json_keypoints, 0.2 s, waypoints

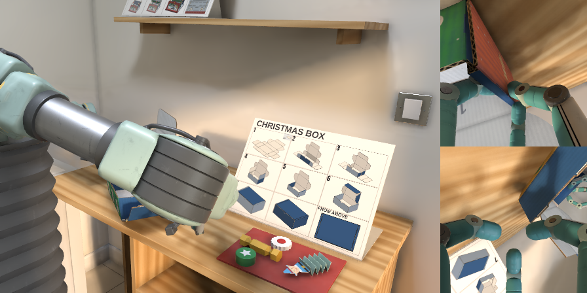R 446 -264 103, 41 71 -58, 18 55 81, 30, tips 0 -23 133, 20 12 133, -19 11 133. L 553 132 68, 53 -14 -83, 22 98 -2, 19, tips 0 -1 142, 14 -18 141, -28 -9 141. Base. Camera -151 -862 540, 73 61 -31, 65 -76 3
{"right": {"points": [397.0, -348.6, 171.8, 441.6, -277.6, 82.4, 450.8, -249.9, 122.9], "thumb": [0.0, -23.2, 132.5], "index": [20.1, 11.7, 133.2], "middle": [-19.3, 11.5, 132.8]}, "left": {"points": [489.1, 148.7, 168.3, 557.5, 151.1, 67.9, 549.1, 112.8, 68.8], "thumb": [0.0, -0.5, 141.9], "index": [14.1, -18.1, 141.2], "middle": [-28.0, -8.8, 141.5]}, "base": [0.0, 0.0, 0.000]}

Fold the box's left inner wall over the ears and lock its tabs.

{"right": {"points": [397.0, -348.5, 171.3, 441.6, -277.1, 82.1, 450.7, -249.5, 122.7], "index": [20.2, 11.7, 133.1], "middle": [-19.5, 11.5, 132.7]}, "left": {"points": [489.4, 149.0, 163.4, 554.8, 148.2, 61.7, 548.3, 118.9, 62.1], "thumb": [0.0, -27.5, 120.9], "index": [-4.9, 6.9, 126.2], "middle": [3.0, 1.2, 128.5]}, "base": [0.0, 0.1, 0.000]}
